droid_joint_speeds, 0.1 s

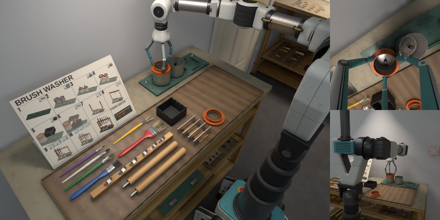R joints 86 8 -85 36 -97 88 0, 711 -26 113, 0 0 -100, -88 -47 0, 72, tips 0 -42 199, 37 21 199, -37 20 200. Torso joints 385. Base. Camera -28 704 851, 48 -50 -72, -71 -71 2

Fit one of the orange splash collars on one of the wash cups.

[0.00, 0.01, 0.00, 0.03, 0.00, 0.00, 0.02, 0.68, 0.000, 0.000, 0.000, 0.000, 0.000, 0.000, 0.000, 0.000, 0.000, 0.000, 0.000, 0.000, 0.00]
